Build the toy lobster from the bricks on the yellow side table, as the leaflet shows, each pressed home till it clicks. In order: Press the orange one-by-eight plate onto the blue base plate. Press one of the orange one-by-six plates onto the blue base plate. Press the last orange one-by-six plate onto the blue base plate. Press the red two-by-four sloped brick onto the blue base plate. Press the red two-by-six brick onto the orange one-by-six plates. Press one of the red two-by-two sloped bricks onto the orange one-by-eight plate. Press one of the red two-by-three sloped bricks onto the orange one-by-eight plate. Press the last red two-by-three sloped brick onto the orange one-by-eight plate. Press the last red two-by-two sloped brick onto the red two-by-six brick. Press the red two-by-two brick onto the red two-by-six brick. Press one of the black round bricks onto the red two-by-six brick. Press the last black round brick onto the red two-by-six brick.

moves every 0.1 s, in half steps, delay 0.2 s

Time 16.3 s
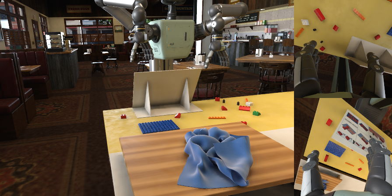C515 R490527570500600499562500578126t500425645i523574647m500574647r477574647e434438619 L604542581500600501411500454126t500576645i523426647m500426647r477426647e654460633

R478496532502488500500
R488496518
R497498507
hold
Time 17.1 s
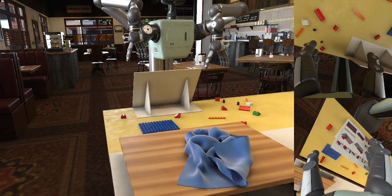C515 R485526577500600500555500583126t500425645i523574647m500574647r477574647e431438628 L604542581500600501411500454126t500576645i523426647m500426647r477426647e654460633

R501496506
hold
R501496504
hold
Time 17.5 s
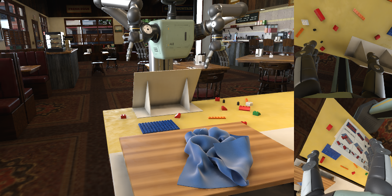C515 R485526577500600500555500583126t500425645i523574647m500574647r477574647e431438628 L604542581500600501411500454126t500576645i523426647m500426647r477426647e654460633

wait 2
B503493495
B507482488
B511469480
B515458472
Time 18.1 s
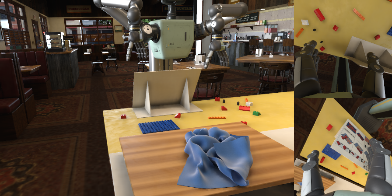C515 R483525577500600500556500583126t500425645i523574647m500574647r477574647e427438627 L603542579500600500411500455126t500576645i523426647m500426647r477426647e651460628

B518449466
B520443462
B520442462
B519444463
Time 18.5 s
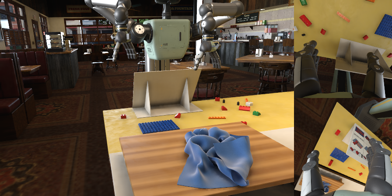C515 R459526568500600500563500578126t500425645i523574647m500574647r477574647e407438623 L578542559500600501407500463126t500576645i523426647m500426647r477426647e629460602

B518449465
B516456470
B512465476
B508478485
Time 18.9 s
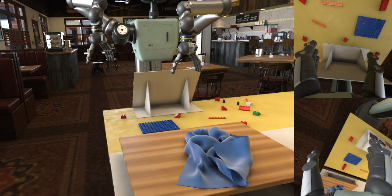C515 R428526560500600500571500570126t500425645i523574647m500574647r477574647e384438621 L546542538500600501403501474126t500576645i523426647m500426647r477426647e603460577

B504490493
hold
hold
hold
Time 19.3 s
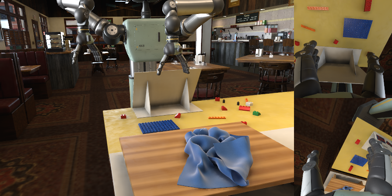C515 R417526558500600500574499567126t500425645i523574647m500574647r477574647e378438621 L534542532501600501403501478126t500576645i523426647m500426647r477426647e596460571

hold
hold
hold
hold
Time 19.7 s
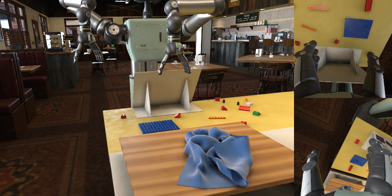C515 R418526558500600500574500567126t500425645i523574647m500574647r477574647e378438621 L535542532500600501403500478126t500576645i523426647m500426647r477426647e596460570

hold
hold
hold
Li500496498r500496498
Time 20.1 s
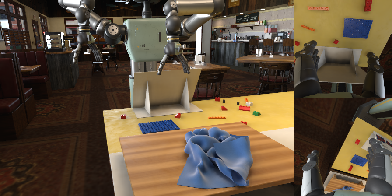C515 R418526558500600500574500567126t500425645i523574647m500574647r477574647e378438621 L535542532500600501403500477126t500576645i523426647m500426647r477426647e596460571

Li500487494r500487494
Li500480490r500480490
Li500477485r500477485
Li500482487r500482487
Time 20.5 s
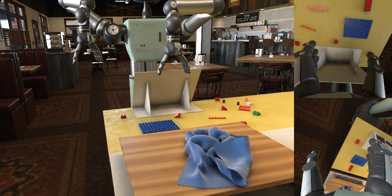C515 R418526558500600500574500567126t500425645i523574647m500574647r477574647e378438621 L535542532500600501403500477126t500576645i523419644m500426647r477419644e596460571

hold
Li500493494r500493494
Li500496496r500496496
L502500502t500498500i500498498m500502500r500498498
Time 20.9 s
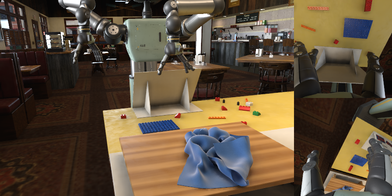C515 R418526558500600500574500567126t500425645i523574647m500574647r477574647e378438621 L535542532500600501403500477126t500576645i523400632m500426647r477400632e596460571

L508506499500494500500t500495500m500505500
L517512497500486500500t500492500m500508500e506498503
L523520494500480500500t500490500m500510500e509492508
L528526491500474500500t500489500m500510500e509494508
